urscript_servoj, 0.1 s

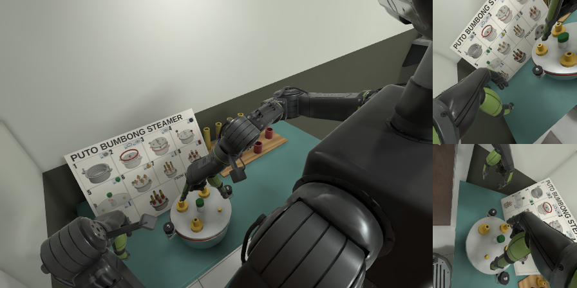R joints 73 4 -83 113 46 -81 56, 340 151 984, 0 0 -100, 64 77 0, 72, tips 15 -12 123, 15 106 124, 6 43 75, -10 40 66, -21 39 60. L joints 9 25 33 127 50 -112 -21, 369 369 972, 0 0 -100, -93 36 0, 41, tips 15 -19 124, 23 -75 125, 6 -75 125, -10 -40 66, -22 -39 60. Torso joints 456. Base. Camera 11 356 1470, 61 -49 -62, -66 -75 -6
servoj([1.2726, 0.0730, -1.4418, 1.9734, 0.7984, -1.4083, 0.9689]) # right
rq_move(64) # right
set_thumb([0.015, -0.012, 0.123]) # right
set_index([0.015, 0.106, 0.124]) # right
set_middle([0.006, 0.043, 0.075]) # right
set_ring([-0.010, 0.040, 0.066]) # right
set_little([-0.021, 0.039, 0.060]) # right
servoj([0.1586, 0.4364, 0.5754, 2.2096, 0.8666, -1.9551, -0.3680]) # left
rq_move(147) # left
set_thumb([0.015, -0.019, 0.124]) # left
set_index([0.023, -0.075, 0.125]) # left
set_middle([0.006, -0.075, 0.125]) # left
set_ring([-0.010, -0.040, 0.066]) # left
set_little([-0.022, -0.039, 0.060]) # left
set_torso([0.456])
set_base([0.000, 0.000, 0.0000])

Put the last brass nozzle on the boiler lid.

servoj([1.2947, 0.1185, -1.4468, 1.9926, 0.8197, -1.3919, 0.9546]) # right
rq_move(75) # right
set_thumb([0.015, -0.008, 0.124]) # right
set_index([0.015, 0.102, 0.125]) # right
set_ring([-0.010, 0.041, 0.066]) # right
set_little([-0.021, 0.039, 0.059]) # right
servoj([0.1617, 0.4377, 0.5739, 2.2110, 0.8673, -1.9583, -0.3647]) # left
set_index([0.023, -0.074, 0.125]) # left
set_little([-0.021, -0.039, 0.060]) # left
set_torso([0.455])
set_base([0.000, 0.000, -0.0004])
